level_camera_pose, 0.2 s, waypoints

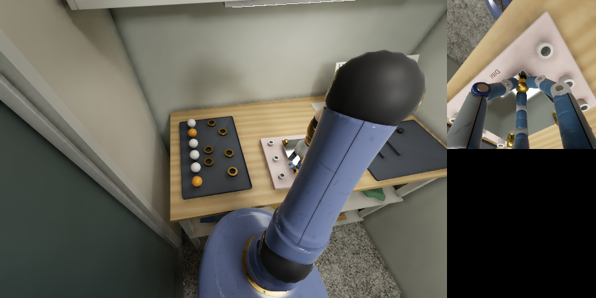R 296 636 390, 0 100 0, -45 0 89, 15, tips 0 -15 146, 15 8 146, -13 8 146. Base. Camera 706, 0 80 60, 100 0 0
R574659347500600500455500589015t500500500i500500500m500500500 B500500500

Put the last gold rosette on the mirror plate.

R574660347500600500455500589000t500513493i480490489m519491489 B500501500
